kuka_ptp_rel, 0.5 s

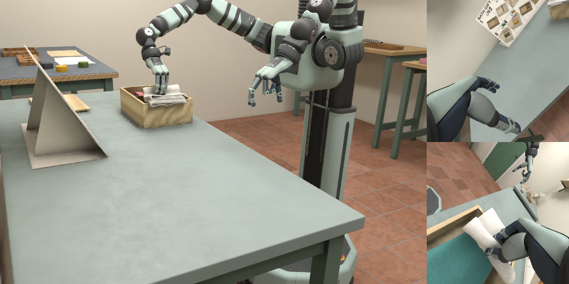R joints 124 22 28 75 -6 -57 -89, 557 -125 110, 0 2 -100, -7 100 2, 5, tips 13 25 105, 18 42 106, 3 43 106, -11 39 102. L joints 170 1 -29 132 -20 -4 -20, 429 309 165, 0 0 -100, -100 0 0, 76, tips 12 5 104, 20 -84 105, 5 -83 105, -8 -34 56. Torso joints 655. Base. Camera 1053 1173 423, -45 -83 -34, -88 47 2

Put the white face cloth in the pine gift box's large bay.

R: PTP_REL {A1 -4.10, A2 3.01, A3 -1.37, A4 -0.95, A5 -2.82, A6 0.75, A7 -3.10}
R: GRIP(0.0)
